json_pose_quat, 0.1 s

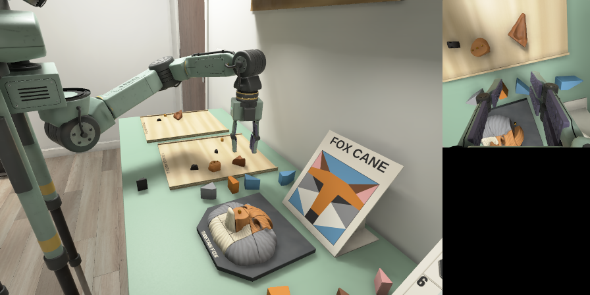R 660 -250 973, 1 0 -100, 89 -45 1, 46. Base. Camera 216 -781 1311, 50 74 -45, 83 -55 2
{"arm": {"position": [0.660, -0.250, 0.973], "rotation": [0.002, 0.852, 0.523, 0.002], "gripper": 0.046}, "base": [0.000, 0.000, 0.000]}

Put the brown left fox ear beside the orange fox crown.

{"arm": {"position": [0.686, -0.203, 0.967], "rotation": [-0.002, 0.831, 0.556, 0.004]}}
